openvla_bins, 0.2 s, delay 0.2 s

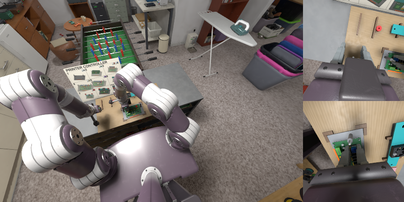R -201 62 833, -1 50 86, -33 -82 47, 22. L -405 70 739, -24 8 97, 93 -27 25, 49. Base. Camera 805, 0 -51 -86

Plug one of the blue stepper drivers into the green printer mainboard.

135 117 120 128 132 135 80 128 128 128 128 128 128 134 128 128 128
